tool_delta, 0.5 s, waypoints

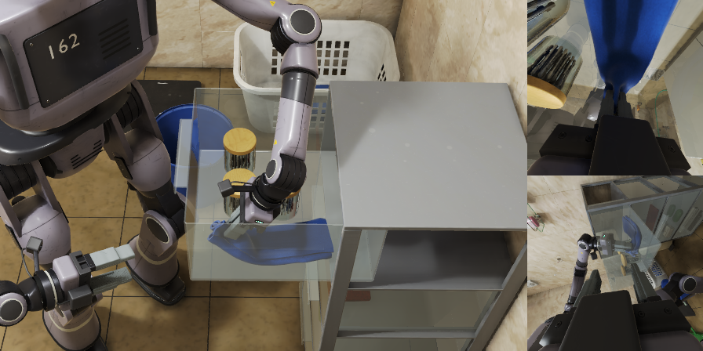R -218 1073 675, 84 21 51, -19 98 -11, 56. L -31 1184 833, -48 88 0, 1 1 -100, 11. Camera 1258, 2 77 64, 100 -3 0

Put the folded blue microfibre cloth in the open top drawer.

L492501546500495500495
